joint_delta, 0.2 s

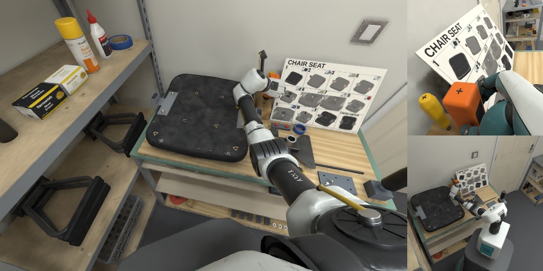R joints 44 19 51 -41 -72 134, 611 -570 188, 63 -40 -67, -53 -85 1, 36, tips 15 19 124, 23 70 126, 5 70 125, -10 43 56, -22 42 51. Torso joints 381. Base. Head -20 50. Camera 74 -31 677, 59 -22 -78, -34 -94 0

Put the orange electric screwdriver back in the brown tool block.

R501498489495507507485t503534489i498482495m500482492r499500501l501500500 B500500500
